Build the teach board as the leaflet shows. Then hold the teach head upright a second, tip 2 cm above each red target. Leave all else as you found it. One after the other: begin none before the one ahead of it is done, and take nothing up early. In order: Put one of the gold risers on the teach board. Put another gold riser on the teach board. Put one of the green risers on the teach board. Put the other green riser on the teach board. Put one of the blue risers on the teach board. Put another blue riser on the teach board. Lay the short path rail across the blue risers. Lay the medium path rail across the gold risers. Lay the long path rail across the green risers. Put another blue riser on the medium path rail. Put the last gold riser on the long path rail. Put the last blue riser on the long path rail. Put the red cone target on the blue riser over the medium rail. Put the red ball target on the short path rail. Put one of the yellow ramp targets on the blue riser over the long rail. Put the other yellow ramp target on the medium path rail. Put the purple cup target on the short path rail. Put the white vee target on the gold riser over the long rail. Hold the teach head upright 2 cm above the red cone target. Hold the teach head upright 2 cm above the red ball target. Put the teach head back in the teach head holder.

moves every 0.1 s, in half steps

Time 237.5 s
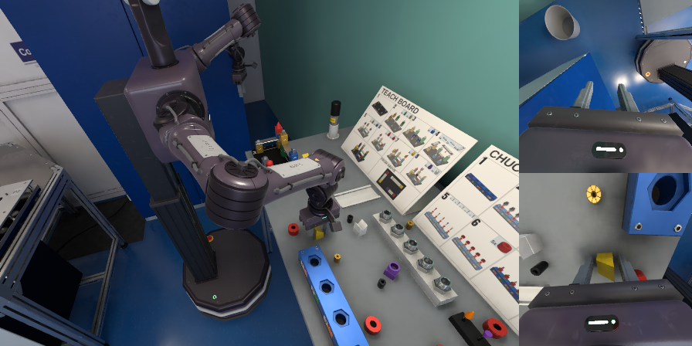C541 R527681366500600500407500464046e480577320 L461650582499600500477500403045e480550517

hold
hold
R498498501500500500460
R498498501500500500460
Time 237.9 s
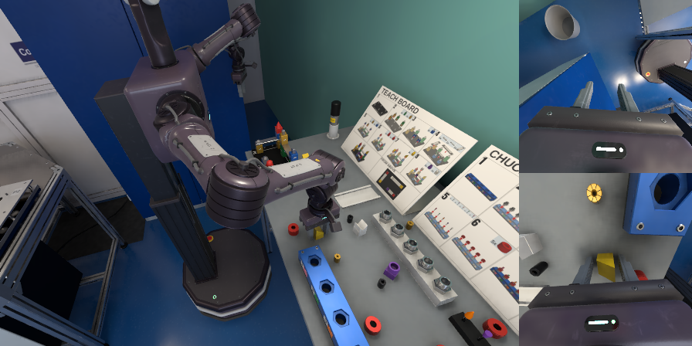C541 R527681367500600500407500464046e480577320 L461650582499600500477500403045e480550517

R499498498500500500460
hold
R497498500500500500464
hold
hold
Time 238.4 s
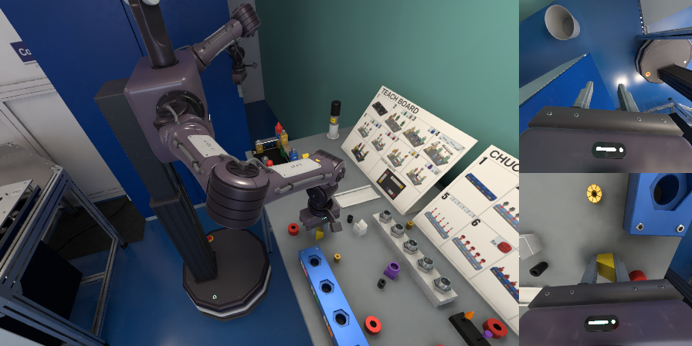C541 R527681367500600500407500464027e480577320 L461650582499600500477500403045e480550517

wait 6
R498498501
R497498502
hold
hold
hold
